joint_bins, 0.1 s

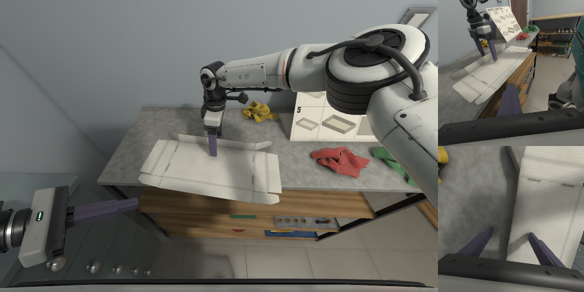R joints 102 -5 -124 54 -57 71 149, 550 11 919, 0 0 -100, -99 17 0, 100. L joints 93 119 -122 140 -52 35 -77, 291 222 967, 42 -76 -50, -87 -48 -1, 0. Torso joints 387. Base. Head 0 49. Camera 148 0 1353, 66 0 -75, 0 -100 0

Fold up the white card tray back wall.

132 127 124 136 132 124 133 199 123 110 124 132 116 106 142 0 127 128 128 128 128 128
